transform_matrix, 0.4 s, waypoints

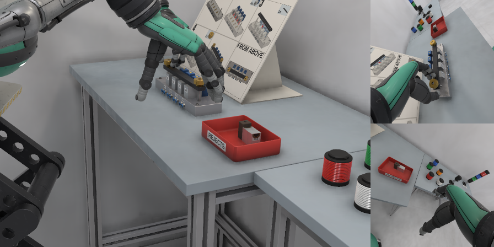R 410 -170 187, 0 0 -100, 99 17 0, 96, tips 15 -12 123, 21 106 124, 4 106 125, -13 107 122, -28 104 102. L 383 426 82, 0 0 -100, -70 71 0, 38, tips 15 -20 124, 24 -73 125, 6 -73 125, -10 -41 66, -21 -39 60. Camera 410 -1021 466, 1 93 -36, 100 -1 2
right matrix: -0.170 0.985 0.001 0.410 0.985 0.170 0.003 -0.170 0.002 0.002 -1.000 0.187; gripper: 0.096; thumb: 0.015 -0.012 0.123; index: 0.021 0.106 0.124; middle: 0.004 0.106 0.125; ring: -0.013 0.107 0.122; little: -0.028 0.104 0.102
left matrix: -0.711 -0.704 0.002 0.383 -0.704 0.711 -0.001 0.426 -0.001 -0.002 -1.000 0.082; gripper: 0.038; thumb: 0.015 -0.020 0.124; index: 0.024 -0.073 0.125; middle: 0.006 -0.073 0.125; ring: -0.010 -0.041 0.066; little: -0.021 -0.039 0.060

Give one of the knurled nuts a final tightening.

right matrix: -0.170 0.985 0.001 0.410 0.985 0.170 0.002 -0.170 0.002 0.002 -1.000 0.187
left matrix: -0.710 -0.704 0.002 0.383 -0.704 0.710 -0.001 0.426 -0.001 -0.002 -1.000 0.081; gripper: 0.031; thumb: 0.015 -0.024 0.124; index: 0.024 -0.069 0.125; middle: 0.006 -0.069 0.125
